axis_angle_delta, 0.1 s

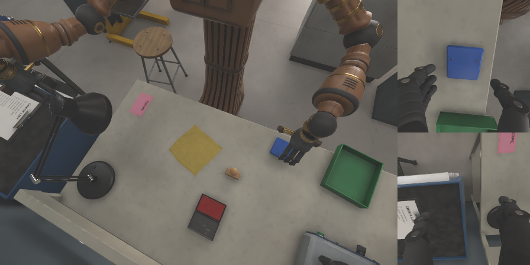R 661 -453 254, 0 0 -100, 0 100 0, 126, tips 0 -75 145, 23 74 147, 0 74 147, -23 74 147. L 400 489 63, 0 0 -100, -100 8 0, 106, tips 0 62 145, 23 -61 147, 0 -61 147, -23 -61 147. Camera 745 292 840, -30 -22 -93, -42 90 -8

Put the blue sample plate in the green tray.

right position: 0.0 0.0 0.0
left position: 0.0 -1.6 -0.3; rotation: -0.06 0.00 -1.00 0.7; gripper: 10.7; thumb: 0.0 0.1 0.0; index: 0.0 0.0 0.0; middle: 0.0 0.0 0.0; ring: 0.0 0.0 0.0
